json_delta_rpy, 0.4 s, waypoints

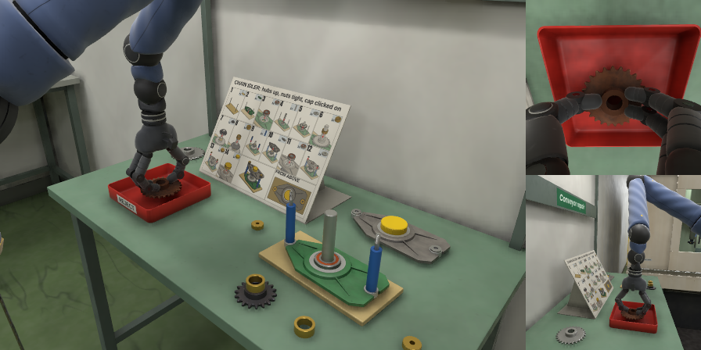R 524 -367 34, 0 0 -100, -73 68 0, 33, tips 0 -29 159, 15 26 160, -15 28 160. Base. Camera -477 -731 562, 90 8 -44, 9 -100 0

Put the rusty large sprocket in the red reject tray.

{"arm": {"position": {"x": -1.1, "y": 0.2, "z": -21.2}, "rotation": {"roll": 0.1, "pitch": -0.2, "yaw": 0.0}, "grip": 0.12, "thumb": {"thumb_x": 0.0, "thumb_y": 10.8, "thumb_z": -4.8}, "index": {"index_x": 0.0, "index_y": -7.9, "index_z": -3.1}, "middle": {"middle_x": 0.0, "middle_y": -11.9, "middle_z": -5.8}}}
